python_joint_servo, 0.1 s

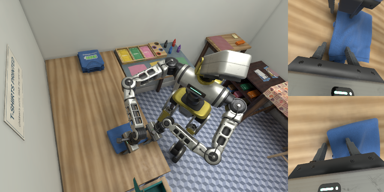R joints 80 23 -96 80 -118 86 82, 541 -147 33, 24 -27 -93, -38 -91 17, 60. L joints 58 12 -88 107 -157 74 77, 417 -95 34, 55 -35 -76, -38 -91 15, 60. Torso joints 383. Base. Camera 844 75 1028, -55 -30 -78, -63 77 15
right.servo_j([1.398, 0.401, -1.675, 1.400, -2.052, 1.495, 1.430])
right.gripper.move(0.060)
left.servo_j([1.015, 0.217, -1.536, 1.869, -2.745, 1.297, 1.349])
left.gripper.move(0.060)
torso.move(0.383)
base.move(0.000, 0.000, 0.000)

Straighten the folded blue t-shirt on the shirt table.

right.servo_j([1.387, 0.402, -1.678, 1.390, -2.060, 1.477, 1.428])
left.servo_j([1.008, 0.207, -1.544, 1.849, -2.753, 1.292, 1.346])
